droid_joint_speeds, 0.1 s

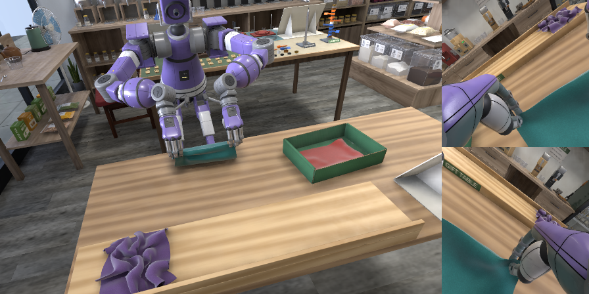R joints 102 30 -74 87 40 -71 58, 657 -97 91, 7 0 -100, 100 0 7, 0, tips 15 42 122, 21 57 124, 4 57 124, -13 54 122. L joints 117 33 -97 88 50 -61 69, 655 104 90, 7 0 -100, -100 0 -7, 0, tips 16 -42 123, 21 -56 125, 4 -57 124, -13 -52 122. Torso joints 381. Base. Camera 1483 -79 658, -81 14 -57, 22 97 -7

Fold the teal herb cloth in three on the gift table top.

[-0.01, -0.21, 0.02, -0.53, 0.14, 0.19, -0.26, 1.00, 0.000, 0.000, 0.000, 0.000, 0.000, 0.000, 0.000, 0.000, 0.000, 0.000, 0.000, 0.000, -0.11, -0.20, 0.02, -0.48, 0.13, 0.18, -0.26, 1.00, 0.000, 0.000, 0.000, 0.000, 0.000, 0.000, 0.000, 0.000, 0.000, 0.000, 0.000, 0.000, 0.000, 0.000, 0.000, 0.00]
